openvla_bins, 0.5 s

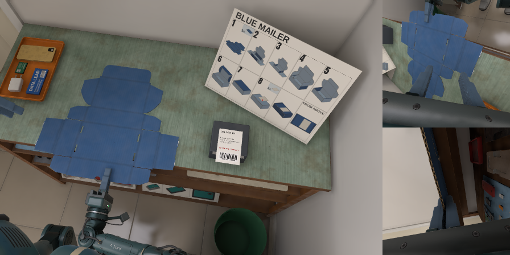R -274 148 1003, 14 -91 39, -1 40 92, 3. L -519 -46 885, 56 40 72, -82 13 56, 50. Base. Camera 984, 1 -40 -92

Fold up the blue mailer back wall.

129 128 128 128 128 128 31 128 128 128 128 128 128 115 128 128 128
